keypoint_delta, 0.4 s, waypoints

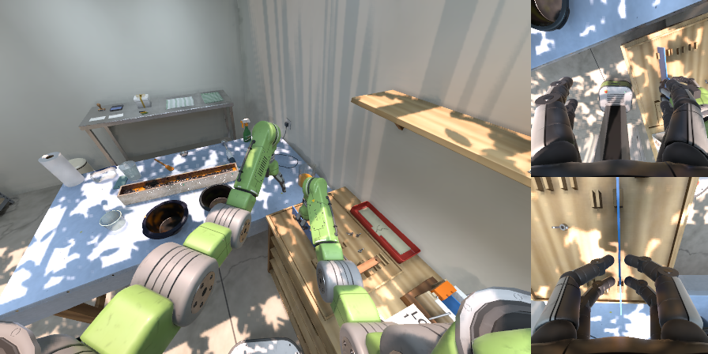R 198 739 465, 5 100 2, -91 5 -40, 14, tips 19 -14 146, 18 15 146, -18 15 146, -18 -15 147. L 3 548 518, 0 100 0, 100 0 6, 126, tips 18 74 147, 18 -74 147, -18 -74 147, -18 74 147. Base. Camera 841, 0 69 73, 100 0 0

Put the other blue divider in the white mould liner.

R500500500491500496510499504t500506500i500494500m500494500r500507500 L500500500500500500500500500 B500500500
